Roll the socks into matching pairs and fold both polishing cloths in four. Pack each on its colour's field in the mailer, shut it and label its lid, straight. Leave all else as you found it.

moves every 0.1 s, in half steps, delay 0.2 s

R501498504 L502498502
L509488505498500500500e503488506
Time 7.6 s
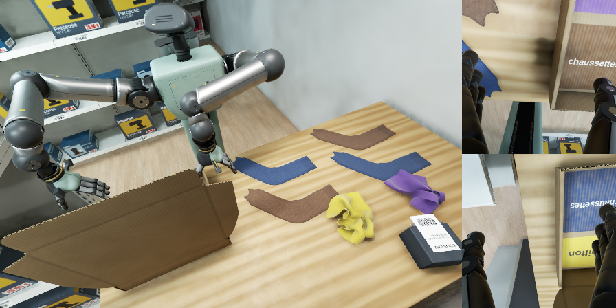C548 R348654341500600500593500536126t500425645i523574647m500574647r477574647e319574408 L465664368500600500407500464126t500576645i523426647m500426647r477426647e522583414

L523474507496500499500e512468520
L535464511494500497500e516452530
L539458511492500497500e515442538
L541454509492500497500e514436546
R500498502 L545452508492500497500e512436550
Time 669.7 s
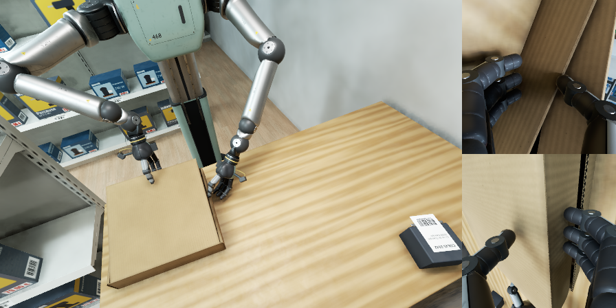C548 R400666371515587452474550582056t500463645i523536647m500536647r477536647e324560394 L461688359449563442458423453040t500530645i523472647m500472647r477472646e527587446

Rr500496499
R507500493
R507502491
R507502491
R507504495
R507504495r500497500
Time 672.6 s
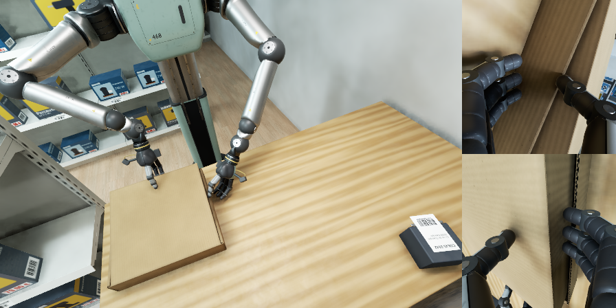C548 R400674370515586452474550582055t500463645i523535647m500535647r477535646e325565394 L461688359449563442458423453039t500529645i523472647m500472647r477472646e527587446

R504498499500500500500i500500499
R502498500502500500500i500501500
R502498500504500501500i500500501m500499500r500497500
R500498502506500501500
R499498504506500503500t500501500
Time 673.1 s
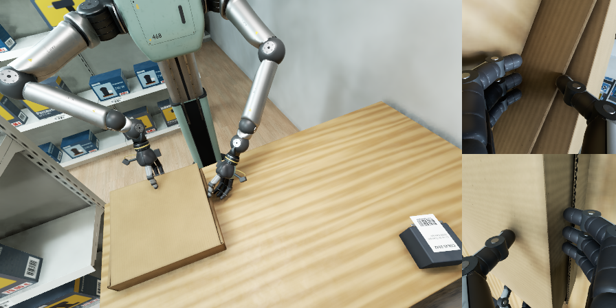C548 R400674370514587453473549583055t500462645i523536646m500535646r477535646e326565394 L461688359449563442458423453039t500529645i523472647m500472647r477472646e527587446

R499498506508500503500
R497498506508500503500r500498500
R497498508508500503500t500502500m500501500 Lt500494499
R497500510510500503500r500499500
R497502510510500503500t500503500r500501500
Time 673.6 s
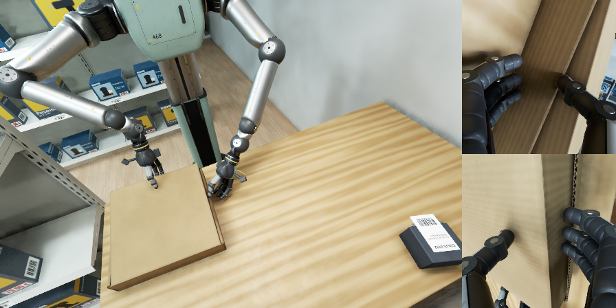C548 R400674371513590459472543586056t500461645i523535647m500534646r477534647e326564393 L461688359449563442458423453039t500529645i523472647m500472647r477472646e527587446

R497508510510500503500t500504500r500502500
R497516510512500504500t500505500
R497520510510500503500t500506500
R497520506506498503500r500501500
R499520504504498501500
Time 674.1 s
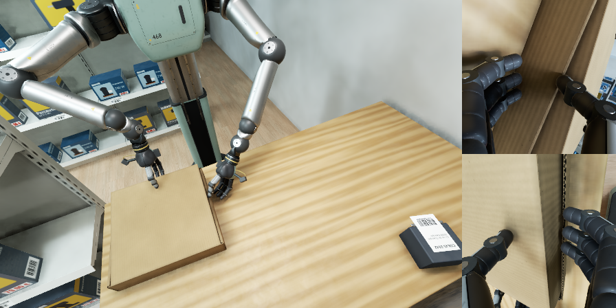C548 R399676373510594466471535589057t500460645i523535647m500535646r477534646e328564392 L461688359449563442458423453039t500530645i523472647m500472647r477472646e527587446

R499522504504500501500t500505499
R499522504
R500520502502500500500
R500514502
R500506502
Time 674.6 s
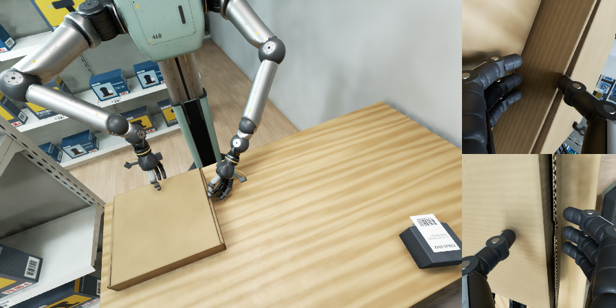C548 R399682374510595470470531590054t500464645i523535647m500535646r477535646e331567391 L461688359449563442458423453040t500530645i523472647m500472647r477472646e527587446

hold
Rt500502500
hold
Rt500501500 Lt500493499
R498502500
R498504500
R498506500
R500506500t500501500
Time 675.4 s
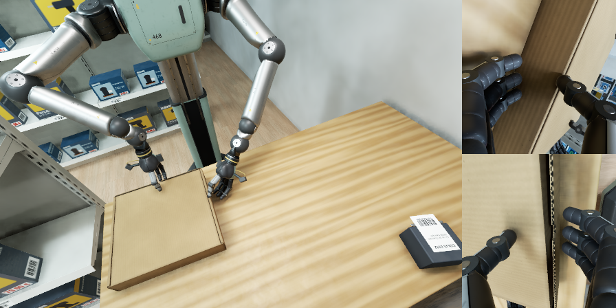C548 R399683374510595471470531590053t500464645i523535647m500535646r477535646e331567391 L461688359449563442458423453040t500530645i523472647m500472647r477472646e527587446

R500504500t500500501
R500504502
Rt500499500
hold
hold
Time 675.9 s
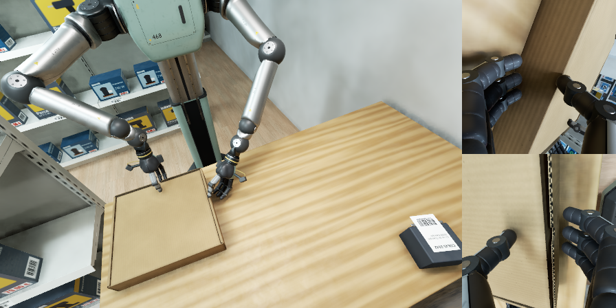C548 R399685374510595471470531590054t500464645i523535647m500535646r477535646e331568391 L461688359449563442458423453040t500530645i523472647m500472647r477472646e527587446

R498484500 L501494508
R498468500 L507478511
R502458500 L511464509
R503456504 L515456508t500501500
R504456503e501476496 L519454511500496500500t500505500
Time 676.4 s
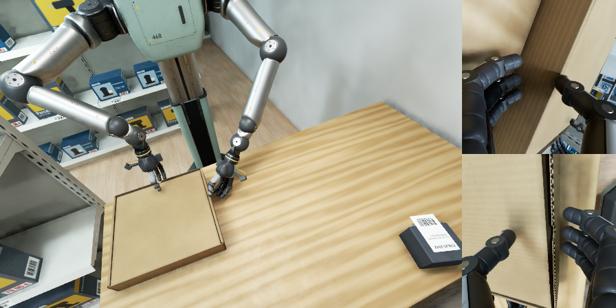C548 R398681374510595471470531590054t500463645i523535647m500535646r477535646e329565392 L462685360449564443457423452035t500525644i523472647m500472647r477472646e531583446

R504456503496500499500e499474496 L524454513500490500500t500505501
R508456497488502496500e496484501 L526456516500486500500t500504501
R513458490480504495500 L528454520502484498500
R522458483477502493500 L533454524502482498500
R529460476477502493500 L537456525500482500500t500501500e535468525
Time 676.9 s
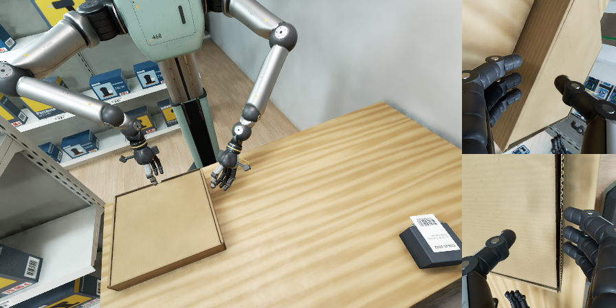C548 R399670373511594467471535589054t500463645i523535647m500535646r477535646e327561392 L467675362453565440460424449038t500528645i523472647m500472647r477472646e538577449

R538460471475502493500 L541456529500480500500
R545466467475502493500 L540456531502480500500
R545474467475504493500 L540456531502480500500
R542482469477504493500t500499500i500501499m500501500r500501500 L540458531502480498500t500502500i500499500m500499500r500499500
R540486471477504493500e538508487 L540460531500478498500
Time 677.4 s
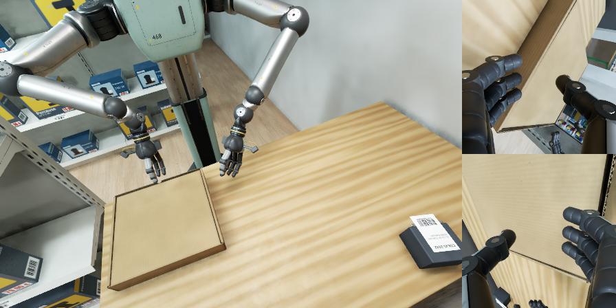C548 R409659364516582445477557579054t500463645i523535647m500535646r477535646e331561390 L479661370466566433470425441039t500529645i523472647m500472647r477472646e551566460

R538488473476506495500i500501500 L540462531500478500500i500498500m500498500
R542488475476506495500t500499500m500501500r500501500 L543464530500476500500t500503500i500497500m500497500r500497500
R544488475476506495500t500499500i500501500m500501500r500501500 L545468528500474500500t500501500i500498500m500498500r500498500
R546488476476506495500 L543470530500474500500t500504500i500496500m500496500r500496500
R545492478478504495500t500498500i500501500m500501500r500501500 L541470529500476500500t500502500i500499500m500499500r500499500
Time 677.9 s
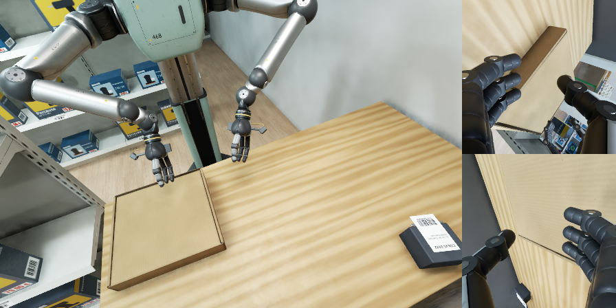C548 R420655355516567428484574565056t500463645i523536647m500536646r477536646e342564385 L491651378482567428483426435044t500531645i523470647m500470647r477470646e558561471

R543494477478504495500r500501500 L539474529500476500500t500505500i500496500m500496500r500496500e513486526
R543494477478504495500 L537476529500476500500t500502500i500499500m500499500r500499500e511484522
R541496479482504496500 L533480528500480500500t500505500i500495500m500495500r500495500
R537496481484504496500i500501500m500501500r500501500 L531480524500480500500t500501500i500498500m500498500r500498500
R535498482484504496500 L527484522500482498500t500504500i500495500m500495500r500495500
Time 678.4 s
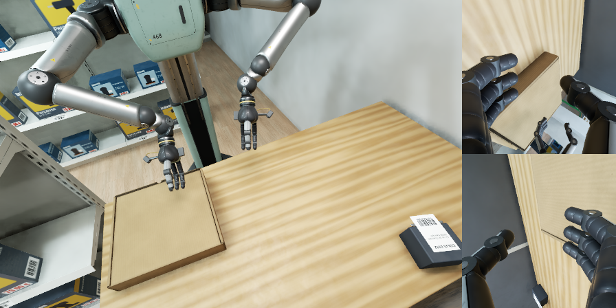C548 R431654349515552416489585551058t500461645i523537647m500537646r477537646e356565382 L501645385497567426497426433050t500535645i523467647m500467647r477467646e562558477

R530500486486504496500 L522486519500484498500m500497500
R517500492492502497500 L513490512t500503500
hold
hold
hold
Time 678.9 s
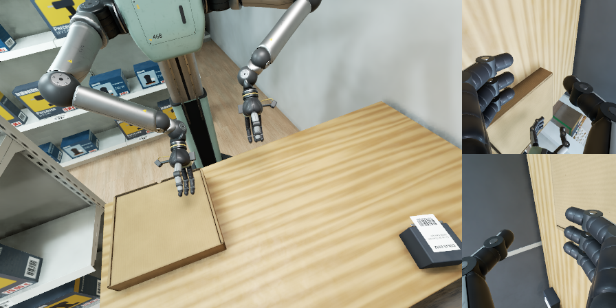C548 R440653344514541410493591541059t500461645i523538647m500537646r477537646e369567381 L509641390508567426507426433058t500539645i523462647m500463647r477462646e564557483

hold
hold
R496500501 L498500500
R494500501
hold
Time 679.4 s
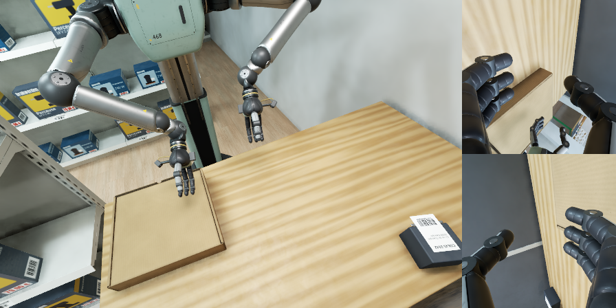C548 R440653344514541410493591541059t500461645i523538647m500537646r477537646e369567381 L509641389508567426507426433059t500539645i523462646m500462647r477462646e563557482

hold
hold
L487490490502502500500t500499500i500501500m500501500r500501500
L475482479504506501500t500498500i500502500m500502500r500502500
L468478468504508501500i500501500m500501500r500501500
L467476461506508499500t500494499i500503500m500503500r500503500
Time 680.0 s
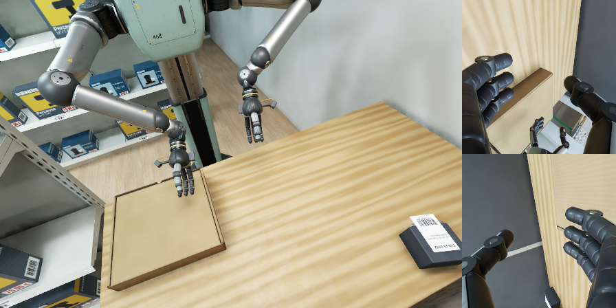C548 R440653344514541410493591541059t500461645i523538647m500537646r477537646e369567381 L507640388507567427506426433058t500539645i523462646m500463647r477462646e562556479

L465474459508510499500t500497500
L461472459508512499500i500501500m500501500r500501500e473474442
L459470456508512499500t500495500i500503500m500503500r500503500e472472440
L456466454506510499500t500497500e468474439
L456466454508510499500t500497500i500505500m500505500r500505500
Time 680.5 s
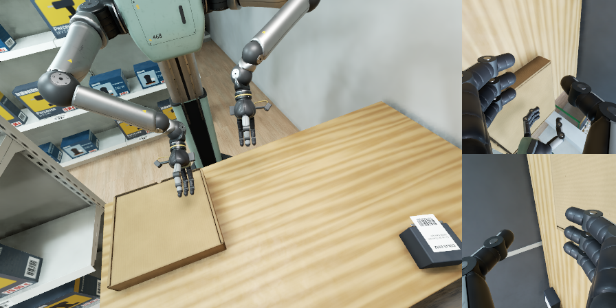C548 R440654344514541410493591541059t500461645i523538647m500537646r477537646e369567381 L497633377500572431499431428052t500535645i523465647m500465647r477465646e556550465

L458466452508512499500t500496500i500505500m500505500r500505500
L460466454508512499500i500505500m500505500
L459464456508512499500t500496500i500505500m500505500r500505500
R500498502 L457466456508512501500t500499500i500501500m500501500r500500501
L460470454506512501500t500496500i500502500m500502500r500502500
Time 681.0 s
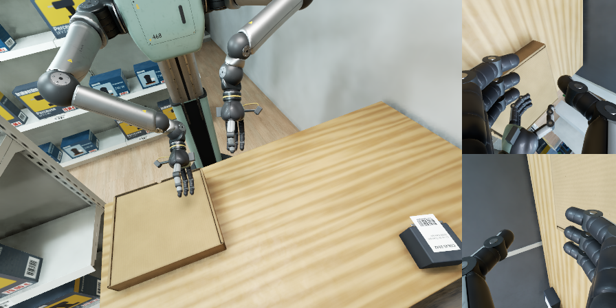C548 R440654344514541410493591541059t500461645i523538647m500537646r477537646e369567381 L486625364494577436490436424041t500530645i523471647m500471647r477470646e546544451

L463474459506510499500t500499500
L466474463506510499500t500496500i500505500m500505500r500505500
L470476466506508501500m500504500r500505500
L475480473504506501500i500501500m500501500r500501500e469488476
L486488486502504498500t500494498i500502499m500502499r500502499e476488483
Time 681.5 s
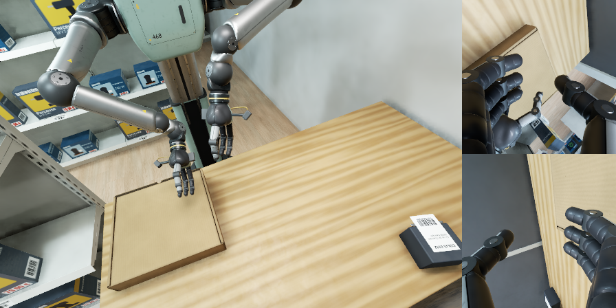C548 R440654344514541410493591541059t500461645i523538647m500537646r477537646e369567381 L476618352488581443482441421034t500527645i523474647m500475647r477474647e536540442

L496496497t500499500i500501500m500501500r500501500
Lt500497500i500503500m500502500r500503500
Lt500496500i500503500m500503500r500503500
Lt500501500i500500501m500500501r500501500
Li500499500m500499500
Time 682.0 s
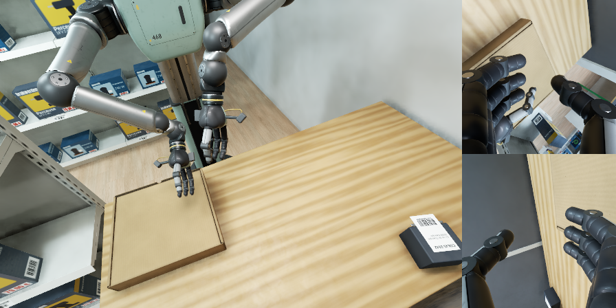C548 R439654344514541410494591541059t500461645i523538647m500537646r477537646e369567381 L473616348487582444480443420028t500523644i523477646m500477646r477476646e534538440

hold
L501498504t500502501
hold
hold
hold
hold
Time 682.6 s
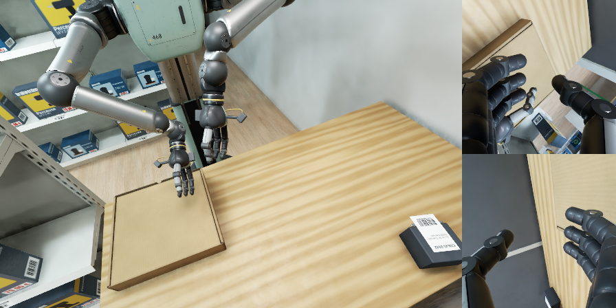C548 R439654344514541410493591541059t500461645i523538647m500537646r477537646e369567381 L473616349487582444480443420030t500525645i523477646m500477646r477478646e534538440

hold
R500496502e496506499 Le500506500
Re492510499 L500496502
Re490514501 Le500510500
Re488516500 Le498510500
Re486522500 Le498512502
Re482526500 Le498514502
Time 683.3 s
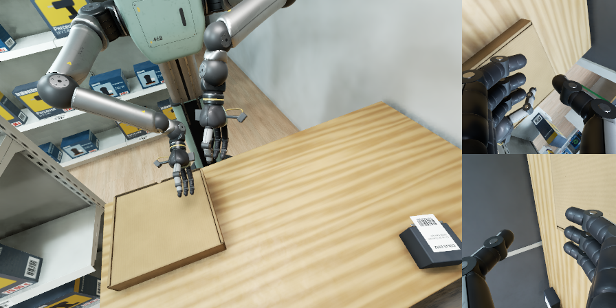C548 R440653344514541410493591541059t500461645i523538647m500537646r477537646e367569381 L473616349487582444480443420030t500525645i523477646m500477646r477478646e534539441

Re480528501 Le498516502
Re480532501 Le498516502
Re477536503 Le498518502
Re473540505 Le498518502
Re473544505 Le498520502
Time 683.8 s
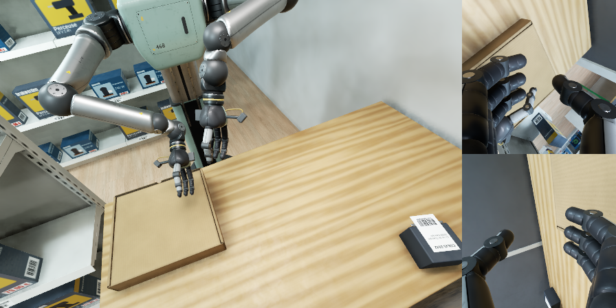C548 R440653344514541410493591541059t500461645i523538647m500537646r477537646e361576381 L473616349487582444480443420030t500525645i523477646m500477646r477478646e534542441

Re475550507 Le496520503
Re475554507 Le496520503
Re475558509 Le496522503
Re476560511 Le496522503
Re478562511 Le494522503
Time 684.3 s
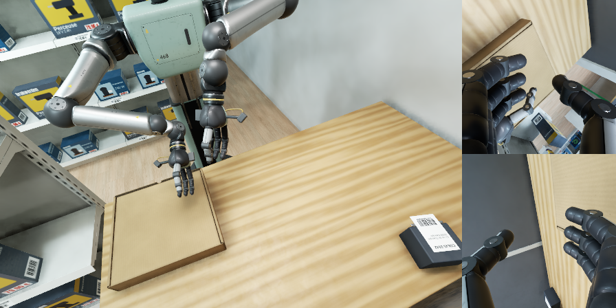C548 R440653344514541410493591541059t500461645i523538647m500537646r477537646e351593384 L473616349487582444480443421030t500525645i523477646m500477646r477477646e533548443

Re480564512 Le494522503
Re482568514 Le494522503
Re484568514 Le494522503
Re488570515 Le494522503
Re492570515 Le494522503
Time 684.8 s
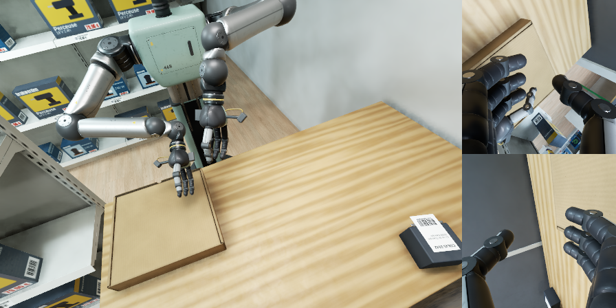C548 R439653344514542410493591541059t500461645i523538647m500537646r477537646e346608387 L473616349487582444480443421030t500525645i523477646m500477646r477477646e532553444

Re494570515 Le492522503
Re498570516 Le492522503
Re502568514 Le492522503
Re504566513 Le492522503
Re506566513 Le492522503
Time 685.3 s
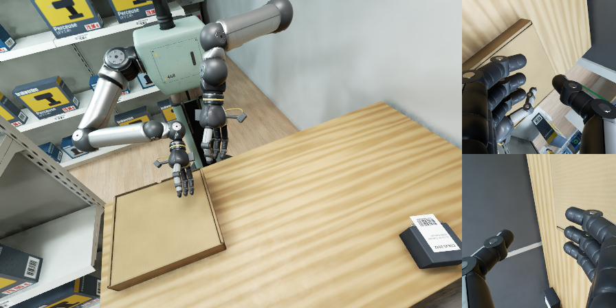C548 R439653344514542410493591541059t500461645i523538647m500537646r477537646e343633394 L473616349487582444480443420030t500525645i523477646m500477646r477477646e530559445

Re510568513 Le490522503
Re513562512 Le490520503
Re511546508 L499500504e492516501
Re508532503 Le494514501
Re508522501
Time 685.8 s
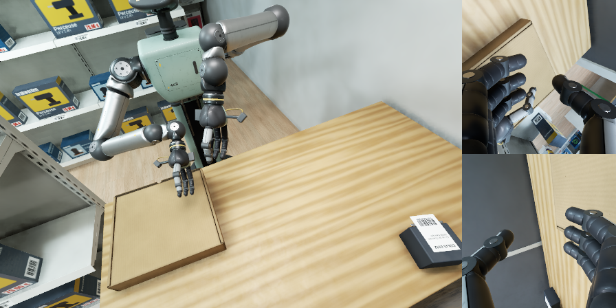C548 R439653344514542410493591541059t500461645i523538647m500537646r477537646e346651398 L473616349487582444480443420030t500525645i523477646m500477646r477477646e528564447

R500500502e506518501 Le496510499
Re504512501
hold
hold
hold
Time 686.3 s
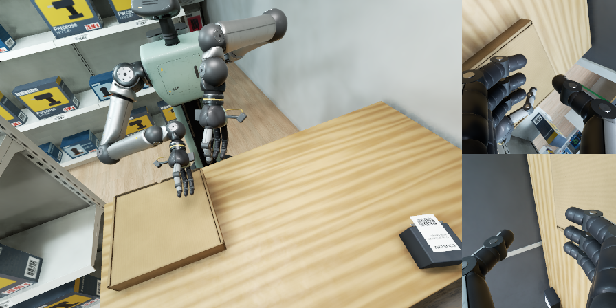C548 R439653344514541410493591541059t500461645i523538647m500537646r477537646e347656399 L473616349487582444480443420030t500525645i523477646m500477646r477477646e527565447

B500501500
B501505500
B503512500
B505520500
B507527500
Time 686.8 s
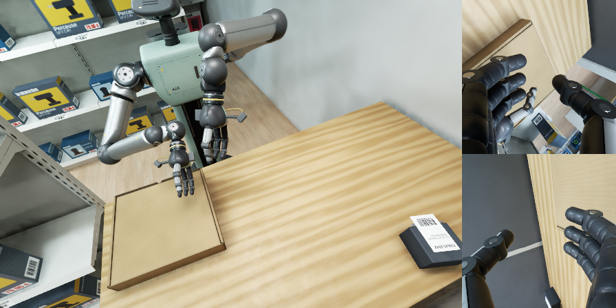C548 R440653344514541410494591541059t500461645i523538647m500537646r477537646e349655399 L474616349487582444480443420030t500525645i523477646m500477646r477477646e530565447

B509533499
B510539499
B511544499
B512549500
B514555499
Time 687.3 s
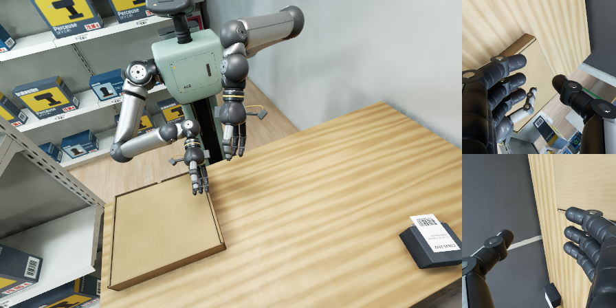C548 R456654345514541410494591541059t500461645i523538647m500537646r477537646e364655401 L490616351487582444480443420030t500525645i523477646m500477646r477477646e544566449

B515559499
B516563499
B516565500
B517568499
B518568499
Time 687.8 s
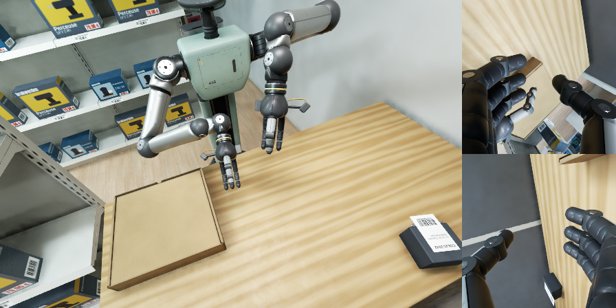C548 R490654349514541410494591541059t500461645i523538647m500537646r477537646e402655405 L524616354487582444480443420030t500525645i523477646m500477646r477477646e582566453

B518568499
B517569499
B517569499
B517567500
B517566499
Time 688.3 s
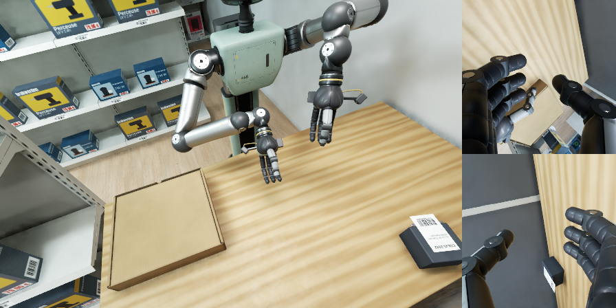C548 R528654354513541410494591541059t500461645i523538647m500537646r477537646e439655410 L562616358486582444480443421030t500525645i523477646m500477646r477477646e620566457

B515561499
B515559499
B514554499
B512548500
B511544500
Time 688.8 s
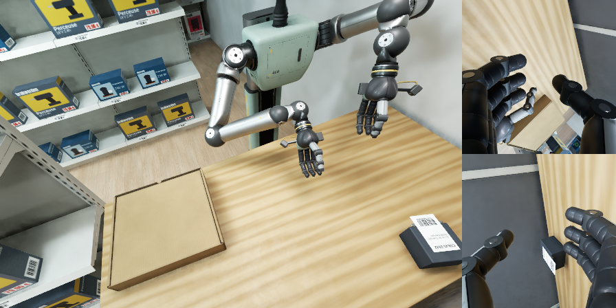C548 R560654357513541410494591541059t500461645i523538647m500537646r477537646e468655413 L594616362486582444479443421030t500525645i523477646m500477646r477477646e649566460

B510538499
B508533499
B506526500
B505519500
B503511500
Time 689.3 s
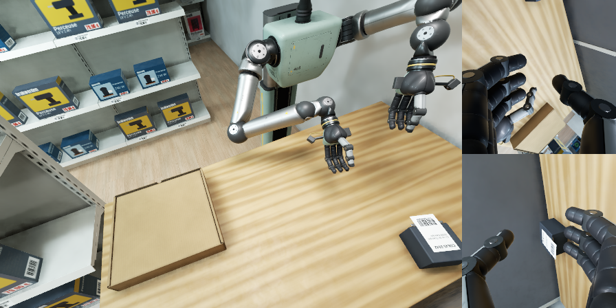C548 R585654360513541410494591541059t500461645i523538647m500537646r477537646e493655416 L619616365486582444479443421030t500525645i523477646m500477646r477477646e675566462

B501504500
hold
hold
hold
hold
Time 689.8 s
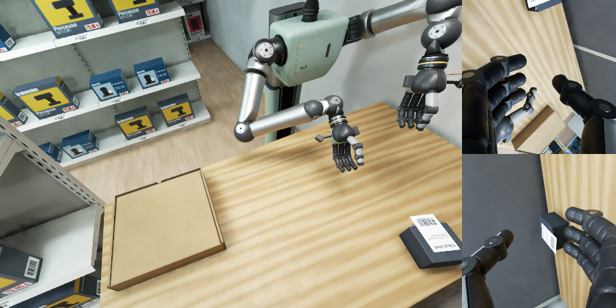C548 R589653360513541410494591541059t500461645i523538647m500537646r477537646e496655417 L622616365486582444479443421030t500525645i523477646m500477646r477477646e678565462

hold
hold
hold
R516502502498500500500i500499500
R534508500496500499500t500501500i500498500m500499500r500499500
